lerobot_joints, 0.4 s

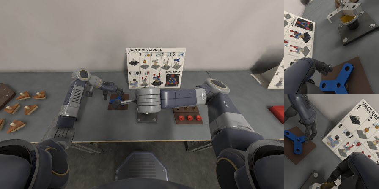R joints 12 76 -79 120 44 -107 84, 376 13 158, 1 -2 -100, 98 17 1, 0, tips 15 37 124, 16 59 125, 6 45 63, -10 42 56, -22 42 51. L joints 45 45 -48 84 68 -95 -57, 495 197 61, 0 0 -100, -26 97 0, 96, tips 15 10 124, 23 -103 125, 6 -103 126, -10 -40 66, -22 -39 60. Torso joints 555. Base. Head 0 52. Camera 109 2 589, 61 0 -79, 0 -100 0
{"right_j1.pos": 12.2, "right_j2.pos": 76.2, "right_j3.pos": -79.3, "right_j4.pos": 120.5, "right_j5.pos": 43.9, "right_j6.pos": -107.1, "right_j7.pos": 84.0, "right_grip.pos": 0, "right_thumb_x.pos": 15.2, "right_thumb_y.pos": 36.8, "right_thumb_z.pos": 123.9, "right_index_x.pos": 16.0, "right_index_y.pos": 58.6, "right_index_z.pos": 125.2, "right_middle_x.pos": 6.4, "right_middle_y.pos": 45.2, "right_middle_z.pos": 62.6, "right_ring_x.pos": -9.9, "right_ring_y.pos": 42.2, "right_ring_z.pos": 56.1, "right_little_x.pos": -21.9, "right_little_y.pos": 41.9, "right_little_z.pos": 50.9, "left_j1.pos": 44.6, "left_j2.pos": 45.2, "left_j3.pos": -48.1, "left_j4.pos": 84.2, "left_j5.pos": 68.4, "left_j6.pos": -95.3, "left_j7.pos": -56.9, "left_grip.pos": 100, "left_thumb_x.pos": 15.2, "left_thumb_y.pos": 9.6, "left_thumb_z.pos": 123.5, "left_index_x.pos": 23.4, "left_index_y.pos": -103.1, "left_index_z.pos": 125.2, "left_middle_x.pos": 6.2, "left_middle_y.pos": -103.5, "left_middle_z.pos": 125.7, "left_ring_x.pos": -10.0, "left_ring_y.pos": -40.0, "left_ring_z.pos": 65.9, "left_little_x.pos": -21.6, "left_little_y.pos": -38.9, "left_little_z.pos": 59.5, "t1.pos": 554.8, "forward.pos": 0.0, "left.pos": 0.0, "turn_left.pos": 0.0, "pan.pos": 0.0, "tilt.pos": 52.0}

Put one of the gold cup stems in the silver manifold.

{"right_j1.pos": 12.8, "right_j2.pos": 76.6, "right_j3.pos": -81.3, "right_j4.pos": 120.5, "right_j5.pos": 43.7, "right_j6.pos": -105.2, "right_j7.pos": 85.2, "right_grip.pos": 0, "right_thumb_x.pos": 16.0, "right_thumb_y.pos": 47.0, "right_thumb_z.pos": 121.2, "right_index_x.pos": 16.8, "right_index_y.pos": 48.7, "right_index_z.pos": 122.2, "right_middle_x.pos": 6.3, "right_middle_y.pos": 45.2, "right_middle_z.pos": 62.4, "right_ring_x.pos": -10.4, "right_ring_y.pos": 41.7, "right_ring_z.pos": 56.8, "right_little_x.pos": -21.5, "right_little_y.pos": 41.9, "right_little_z.pos": 50.8, "left_j1.pos": 44.6, "left_j2.pos": 45.2, "left_j3.pos": -48.1, "left_j4.pos": 84.2, "left_j5.pos": 68.4, "left_j6.pos": -95.3, "left_j7.pos": -56.9, "left_grip.pos": 100, "left_thumb_x.pos": 15.3, "left_thumb_y.pos": 9.2, "left_thumb_z.pos": 124.0, "left_index_x.pos": 23.3, "left_index_y.pos": -103.0, "left_index_z.pos": 125.3, "left_middle_x.pos": 6.7, "left_middle_y.pos": -104.1, "left_middle_z.pos": 125.6, "left_ring_x.pos": -10.0, "left_ring_y.pos": -39.8, "left_ring_z.pos": 65.8, "left_little_x.pos": -21.4, "left_little_y.pos": -39.0, "left_little_z.pos": 59.7, "t1.pos": 554.7, "forward.pos": 0.1, "left.pos": 0.0, "turn_left.pos": 0.0, "pan.pos": 0.0, "tilt.pos": 52.0}
